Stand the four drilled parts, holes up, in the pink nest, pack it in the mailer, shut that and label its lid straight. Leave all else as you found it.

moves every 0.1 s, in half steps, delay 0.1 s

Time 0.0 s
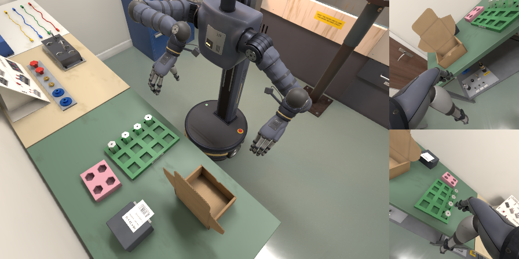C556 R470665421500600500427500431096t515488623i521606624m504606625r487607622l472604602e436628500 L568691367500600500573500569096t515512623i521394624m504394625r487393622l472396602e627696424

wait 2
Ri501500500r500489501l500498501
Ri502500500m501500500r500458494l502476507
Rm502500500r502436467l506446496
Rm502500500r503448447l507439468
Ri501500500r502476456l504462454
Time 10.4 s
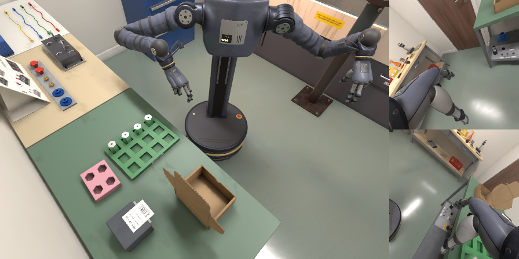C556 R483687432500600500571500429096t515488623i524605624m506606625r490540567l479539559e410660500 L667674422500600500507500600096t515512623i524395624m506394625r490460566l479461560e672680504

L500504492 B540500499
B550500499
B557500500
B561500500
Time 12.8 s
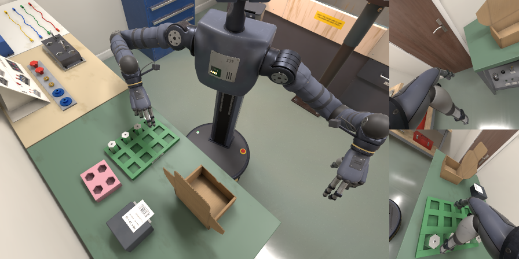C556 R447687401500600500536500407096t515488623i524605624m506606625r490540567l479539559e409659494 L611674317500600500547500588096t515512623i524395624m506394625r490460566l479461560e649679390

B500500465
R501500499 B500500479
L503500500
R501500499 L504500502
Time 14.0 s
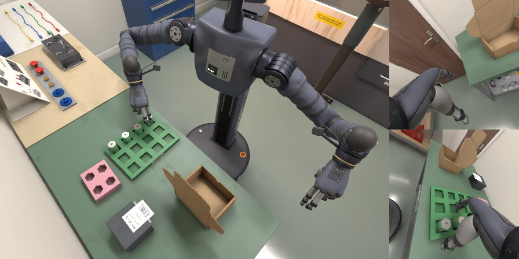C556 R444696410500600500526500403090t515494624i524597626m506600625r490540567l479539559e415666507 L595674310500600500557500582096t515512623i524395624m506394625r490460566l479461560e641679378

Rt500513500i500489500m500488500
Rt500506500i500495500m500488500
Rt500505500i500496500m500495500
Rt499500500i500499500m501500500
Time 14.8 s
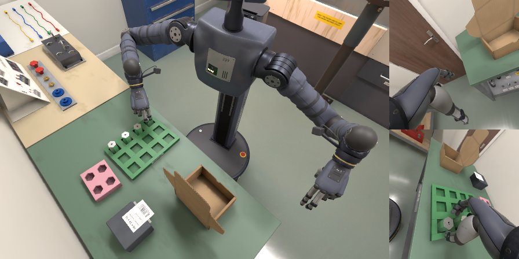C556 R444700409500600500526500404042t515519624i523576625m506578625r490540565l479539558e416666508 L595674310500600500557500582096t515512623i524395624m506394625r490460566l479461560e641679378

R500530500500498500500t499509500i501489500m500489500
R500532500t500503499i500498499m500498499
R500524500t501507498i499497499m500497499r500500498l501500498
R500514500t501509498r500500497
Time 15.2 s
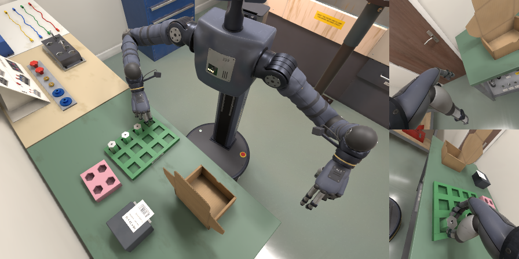C556 R444706409500600500527499404029t515524625i524568626m506569625r490540566l478539559e417668509 L595674310500600500557500582096t515512623i524395624m506394625r490460566l479461560e641679378

R500504500t501511498i499494499m500495499l501500498
Rt501512498i500494499m500495499r500500497l500501498
Rt501512497i500493498m500494498r500501498
Rt501514497i500492498r500501498l500501498
Rt501515496i499492498m499493498r500501498
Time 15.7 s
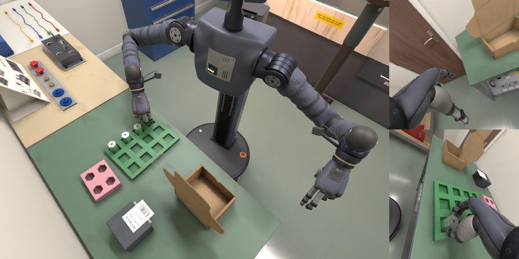C556 R444707409500600500527500404027t515526624i524568625m507568625r490541562l479540556e417668509 L595674310500600500557500582096t515512623i524395624m506394625r490460566l479461560e641679378

Rt502516496i499492498
Rt502517495i499491498m499492497l500500499
Rt502518495
R500484500t502519495i499490498m500491497r500501499
R500452500t502520494i498489497l500500499
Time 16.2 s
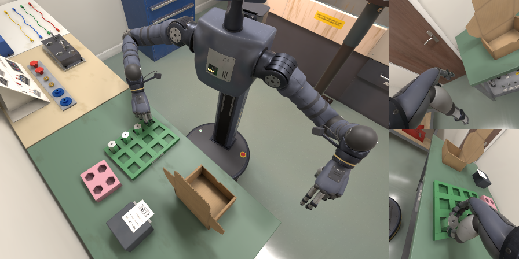C556 R444707409500600500527500404026t515526624i524568625m505568624r490541560l478540554e417668509 L595674310500600500557500582096t515512623i524395624m506394625r490460566l479461560e641679378

R497428494t502521494i498487497m500490497r500501498
R493424487t502522493i497486496l500501498
R480438470500502500500t503523493i497485496m500490497r500501497
R461462446t503524492
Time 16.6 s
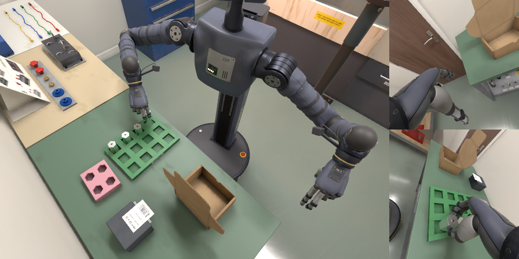C556 R443694408500600500527500404024t515527624i524568625m505566624r490542559l478540553e414666505 L595674310500600500557500582096t515512623i524395624m506394625r490460566l479461560e641679378

R450484426500502500500t503525491i498484495m501490496
R444494416500504500500t504526491m501489496
R442498414500504500500t504527490i498483494m500489495
R442500414t504528490m500488495
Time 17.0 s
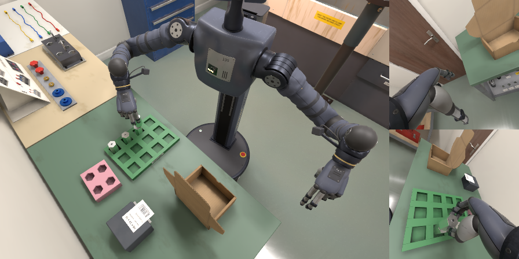C556 R433689393500600500525500403024t515528624i525568625m506566625r490543557l478541552e412673488 L595674310500600500557500582096t515512623i524395624m506394625r490460566l479461560e641679378

R441500413499504501500
R441500413
R441500413499504501500i496483495l500501499
R441498413499504501500
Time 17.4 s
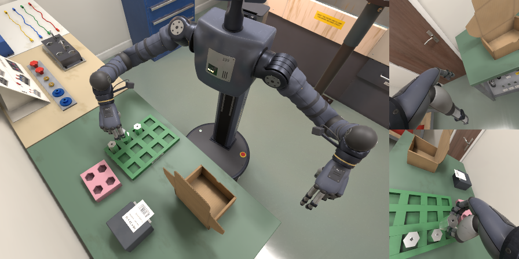C556 R420689374501600500523500403023t515528624i525567625m506565624r490543557l478541552e412674469 L595674310500600500557500582096t515512623i524395624m506394625r490460566l479461560e641679378

R441498413499504501500t504527491m500490496
R440500414499504501500t504526491i497484495
R446506424499504501500t504525491
R460516442
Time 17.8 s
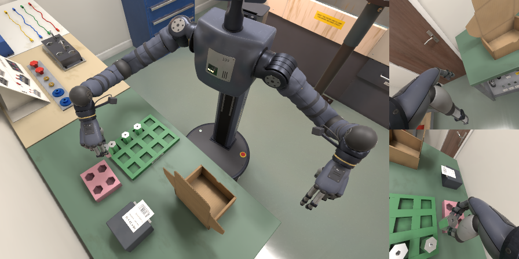C556 R408689355501600501521500402024t515528624i524568625m506566624r490543556l478542551e414670449 L595674310500600500557500582096t515512623i524395624m506394625r490460566l479461560e641679378

R474530464497504503500t503524492m500491496
R486542485
R494538500
R500520503
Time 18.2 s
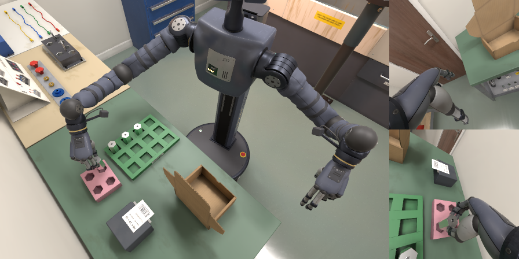C556 R402695346500600500519500402024t515528624i524568625m506565624r490543556l478542551e417669441 L595674310500600500557500582096t515512623i524395624m506394625r490460566l479461560e641679378

hold
hold
hold
hold
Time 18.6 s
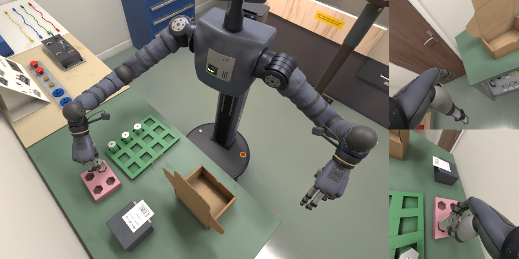C556 R402698346500600500519500402024t515528624i524568625m506565624r490543556l478542551e418670442 L595674310500600500557500582096t515512623i524395624m506394625r490460566l479461560e641679378

R499500501
hold
R499498501
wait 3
R499502501500508500500
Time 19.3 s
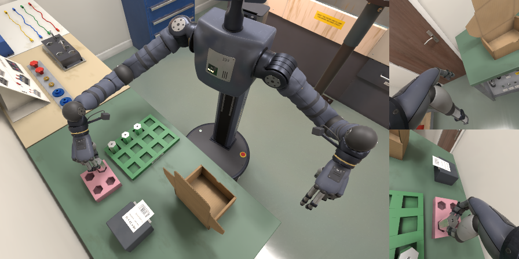C556 R401698346500600500519500402024t515528624i524568625m506565624r490543556l478542551e417670442 L595674310500600500557500582096t515512623i524395624m506394625r490460566l479461560e641679378

R497506500500518500500
R496508498500522500500
R496508498500520500500
R499518499500512500500
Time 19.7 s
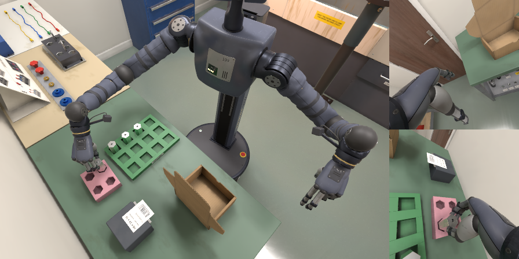C556 R401699346500600500508500400024t515528624i524568625m506565624r490543556l478542551e418672443 L595674310500600500557500582096t515512623i524395624m506394625r490460566l479461560e641679378

R500528500
R501534501
R500530500
R500518500
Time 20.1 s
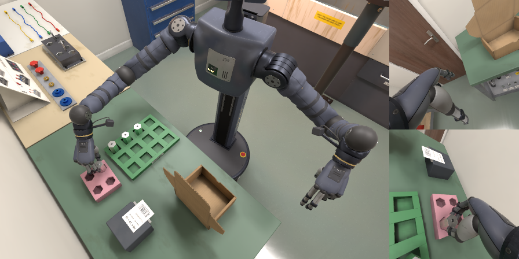C556 R400705346500600500503500400024t515528624i524568625m506565624r490543556l478542551e419674444 L595674310500600500557500582096t515512623i524395624m506394625r490460566l479461560e641679378

hold
R501502501
hold
Rt502519495i498488497m500493498
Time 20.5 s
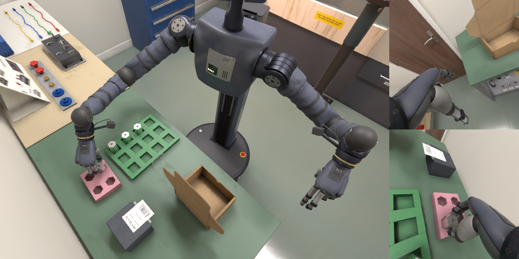C556 R400707346500600499503499400024t515528624i524568625m506565624r490543556l478542551e419675445 L595674310500600500557500582096t515512623i524395624m506394625r490460566l479461560e641679378

R500500500t501506498i499496499m500498499
R500492500t500499500i500501500m500501500
R500466500t500498500i500502500m500502500
R503442506500502500500t500497500i500503500m500503500
R516448532500508500500t500496500i500504500m500505500
